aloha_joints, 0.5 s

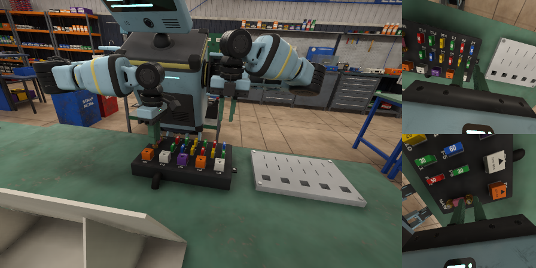R joints 119 4 -84 101 -89 96 11, 396 63 79, 0 0 -100, 100 -7 0, 19. L joints 127 68 -72 132 -71 106 -113, 360 291 171, 0 0 -100, 0 100 0, 21. Torso joints 375. Base. Camera 905 290 371, -89 -12 -44, -16 98 6
[2.209, 1.182, -1.257, 2.297, -1.237, 1.856, -1.973, 0.19, 2.080, 0.064, -1.475, 1.758, -1.556, 1.670, 0.197, 0.18, 0.375, 0.000, 0.000, 0.000]

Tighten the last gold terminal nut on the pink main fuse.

[2.209, 1.182, -1.257, 2.297, -1.237, 1.856, -1.973, 0.18, 2.072, 0.063, -1.465, 1.754, -1.559, 1.679, -0.873, 0.18, 0.375, 0.000, 0.000, 0.000]
